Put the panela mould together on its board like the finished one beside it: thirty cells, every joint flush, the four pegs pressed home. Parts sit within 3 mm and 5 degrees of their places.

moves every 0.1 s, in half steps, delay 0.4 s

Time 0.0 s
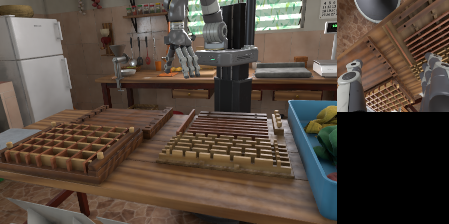C518 R510539521500600500556500417153t500408676i530590678m500590678r470590678e544412595

hold
B503500505
B509500518
B518501534
B525501549
R502502497 B531502558
B534502565
B535502565
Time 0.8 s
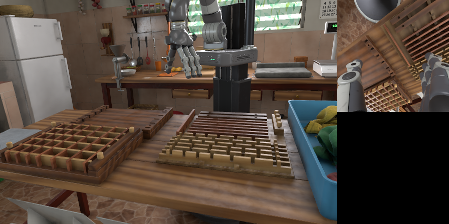C518 R512539518500600500559500420153t500408676i530590678m500590678r470590678e544412593

B533502562
R500498500 B528502554
B521501540
B513501524
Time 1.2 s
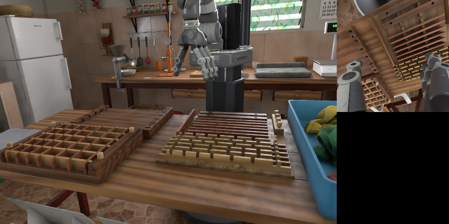C518 R525539498500600500573500432153t500408676i530590678m500590678r470590678e542412579

R496500502
hold
hold
hold
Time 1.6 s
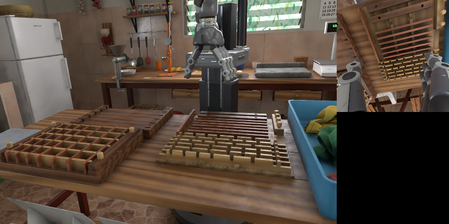C518 R538539484500600500582500443153t500408676i530590678m500590678r470590678e543413565

hold
hold
R500504493500504500500t500501500i500499500m500499500r500499500 B500500500
R500510483500510500500t500510500i500490500m500490500r500490500
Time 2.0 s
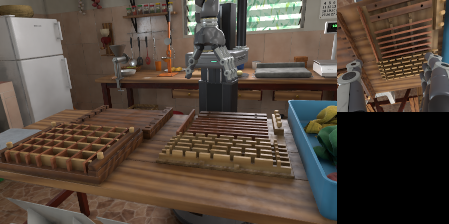C518 R538539483500600500583500444153t500408676i530590678m500590678r470590678e543413564

R498516472500516500500t500512500i500488500m500488500r500488500
R499518463500522500500t500510499i500489499m500489499r500489499
R498524453500528500500t500508499i500490499m500490499r500490499
R497528447500532500500t500507500i500489500m500489500r500489500
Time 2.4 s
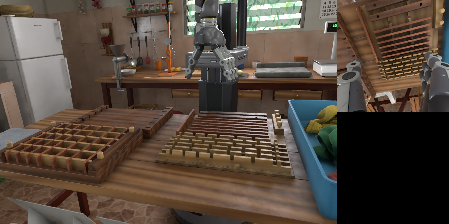C518 R538539482500600500581500442153t500409676i530589678m500589678r470589678e543413563

R498530443498534499500t500507500i500488500m500488500r500488500
R497530440497534501500t500507500i500488500m500488500r500488500
R497532440497534501500t500507499i500488500m500488500r500488500
R499532441497536501500t500508499i500488500m500488500r500488500
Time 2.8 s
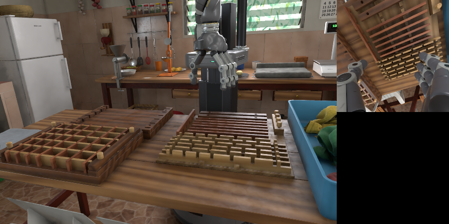C518 R537544473500600501569501428128t500422676i530573678m500573678r470573678e542417555

R499530441500536500500t500509499i500488500m500488500r500488500
R496530442500534500500t500510500i500488500m500488500r500488500
R497532440497534501500t500511500i500488500m500488500r500488500
R496532442497534501500t500511500i500488500m500488500r500488500
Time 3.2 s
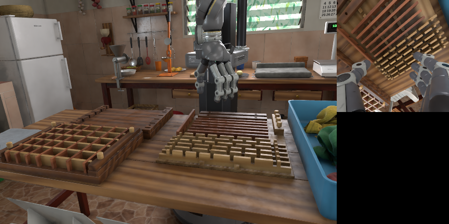C518 R537551460500600501547500412105t500430676i530558678m500558678r470558678e543426543

R498530443497534501500t500511500i500488500m500488500r500488500
R497530440497536501500t500511500i500488500m500488500r500488500
R497530440497536501500t500512500i500488500m500488500r500488500
R497532440497534501500t500512500i500488500m500488500r500488500
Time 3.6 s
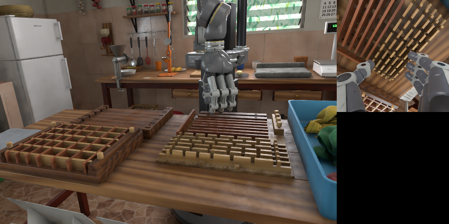C518 R537558447500600501522501402080t500441676i530544678m500544678r470544678e544437532

R498532443497534501500t500512500i500488500m500488500r500488500
R497532444498532499500t500512500i500495500m500495500r500495500
R499536456498526499500t500512500i500495500m500495500r500495500
R498542467497518501500t500512500i500496500m500496500r500496500
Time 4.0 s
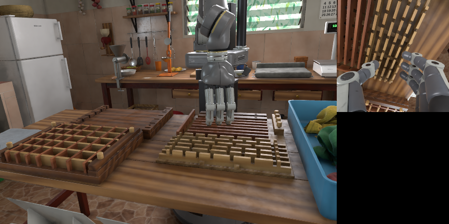C518 R536565434500600501494501400053t500454676i530529678m500529678r470529678e546449522

R499542480497512501500t500512500
R500536490t500502500i500499500m500499500r500499500
R498528496t500505498i500496499m500496499r500496499
R498520499t500503500i500499500m500499500r500499500
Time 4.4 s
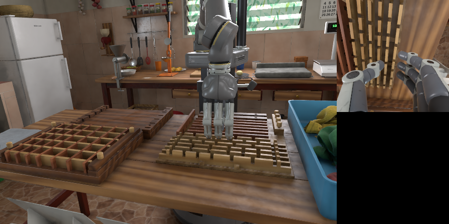C518 R536573423500600501472501404031t500467676i530521678m500521678r470521678e547466514

R500510500t500504500
R500504500500502500500t500503501i500501500m500501500r500501500
R500500500t500502500i500499500m500499500r500499500
R500500500500500500500t500508497i500496498m500496498r500496498
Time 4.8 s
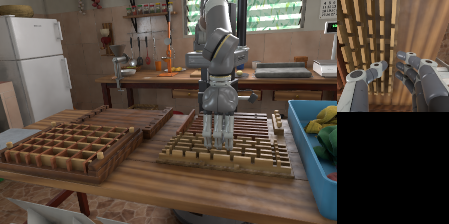C518 R536580421500600500469500405019t500475675i530517678m500517678r470517678e547474512

R499502502t500502500i500501500m500501500r500501500
R498514503
R495526504
R496534502
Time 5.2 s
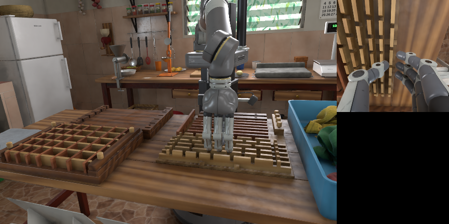C518 R536581421500600500468500405016t500478676i530517678m500517678r470517678e547475511

R497532501
R500524500
R500516500
R500512500
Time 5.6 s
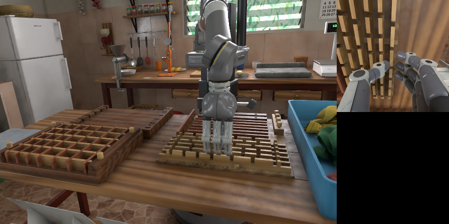C518 R535585421500600500468500405015t500480676i530518678m500518678r470518678e547476511

R500512500
hold
hold
hold
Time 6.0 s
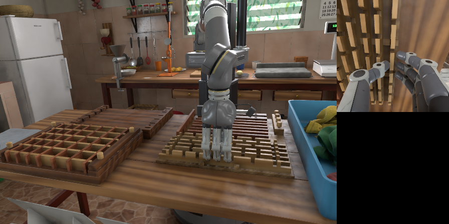C518 R535590421500600500468500405015t500480676i530518678m500518678r470518678e546480510

hold
Rt500504500i500496500m500496500r500496500
hold
R500502500t500499500i500495500m500495500r500495500
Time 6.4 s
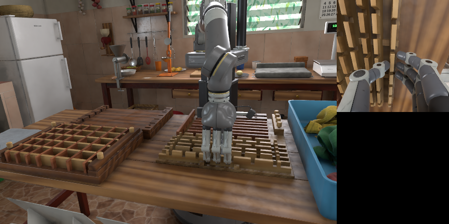C518 R535591421500600500468500405015t500480676i530518678m500518678r470518678e546481510

Ri500495500m500495500r500495500
Ri500495500m500495500r500495500
Ri500495500m500495500r500495500
Ri500500499m500499500r500498500
R501500503t500509497i500497498m500497498r500497498
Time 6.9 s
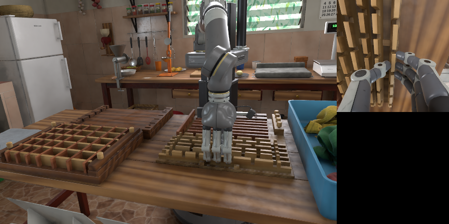C518 R535592421500600500468500405009t500482676i530514678m500514678r470514678e546481510

R501488503t500517493i500493496m500493496r500493496
R499470502t500523489i500488495m500488494r500489494
R500448500t500522490r500489495
R500434500m500489495
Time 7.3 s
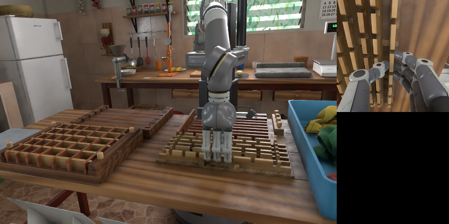C518 R535592421500600500468500405008t500480676i530511678m500510678r470510678e546481510

R495426511
R484420530500500500500
R469434552
R457466573497500501500
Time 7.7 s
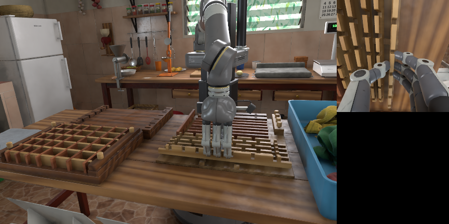C518 R535586421500600500468500405005t500482675i530510677m500510677r470510677e547476511

R450492587
R444496600497500501500
R438494608497500501500
R436494611497500501500
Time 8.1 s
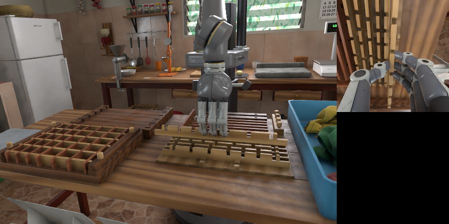C518 R532570427500600499468499405005t500483675i530510677m500510677r470510677e546460517

R436496611499500502500
R437496612499500502500
R437496612497500501500
R436498611497500501500
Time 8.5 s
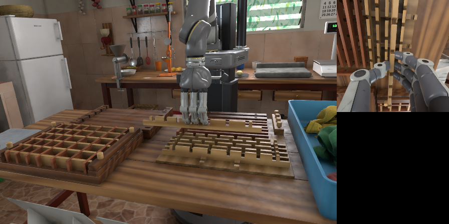C518 R519569448499600495468495405005t500483675i530510677m500510677r470510677e540441529

R436498611497500501500
R437498610497500501500
R437498610499500502500
R439500611499502502500
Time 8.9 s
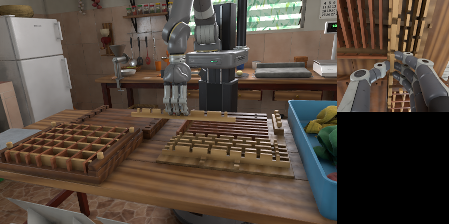C518 R505568473499600492468492405005t500483675i530510677m500510677r470510677e532429543

R436502611497500501500
R436502611497500501500
R436502611497500501500
R438502608497500501500
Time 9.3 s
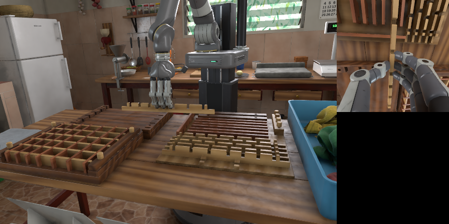C518 R491568497498599489469489406005t500483675i530510677m500510677r470510677e525421556

R441502607497500501500
R439502606496500502500
R439502606
R439504606497502501500
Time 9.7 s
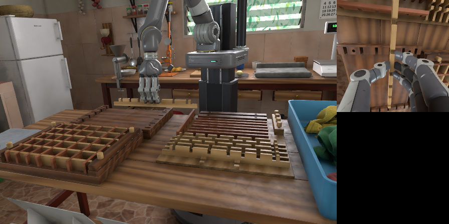C518 R477568522497599486469486406005t500483675i530510677m500510677r470510677e516417571

R440504605497502501500
R444514600497500501500
R449526591496500502500
R466538564
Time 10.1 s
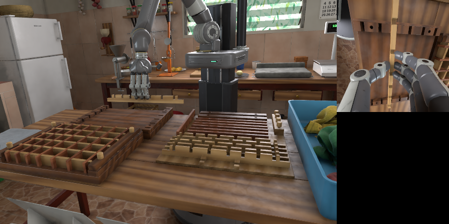C518 R463569545496599484469483406005t500483675i530510677m500510677r470510677e508416586

R484546530
R495536507e470522498
Re490508493
R501500498
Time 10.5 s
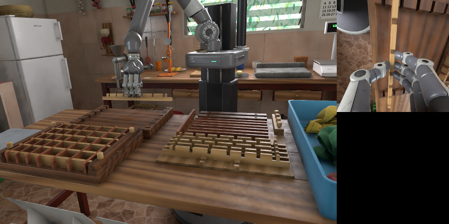C518 R451572567495598481469480407005t500483675i530510677m500510677r470510677e500419601

hold
hold
hold
R500504500497498501500
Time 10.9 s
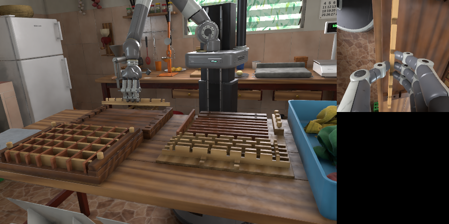C518 R448579571495598480469480407005t500483675i530510677m500510677r470510677e493424603

R500508500493498500500
R500512500493498500500
R500512500493498500500
R501510498
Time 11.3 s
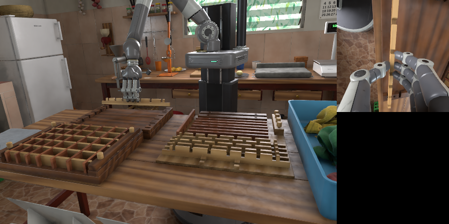C518 R448579571495598481469480407005t500483675i530510677m500510677r470510677e494424603

R500508500
R498504503498502499500
R497502505498504499500
R495502507
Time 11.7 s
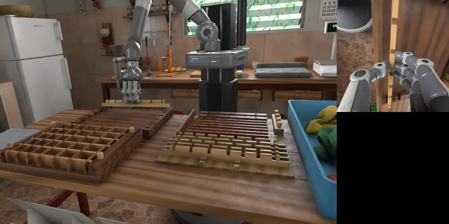C518 R448581570495597476470476408005t500483675i530510677m500510677r470510677e491426609

R494504505500502500500
R494506501501502503500
R496506499502500504500
R496504502501498503500
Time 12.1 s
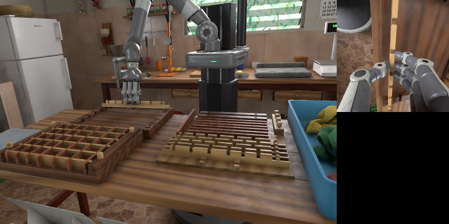C518 R448583571495597475469475408005t500483675i530510677m500510677r470510677e489427610

R497504505
R497506508502498501500
R498506506506496499500
R499508497512498496500
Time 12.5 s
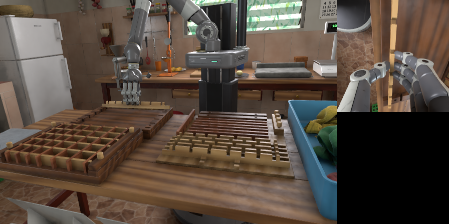C518 R448584571494597475469475409004t500483675i530510677m500510677r470510677e489428610

R498512492519500494500
R500518490519500494500
R500518490515500496500
R501510496510500500500
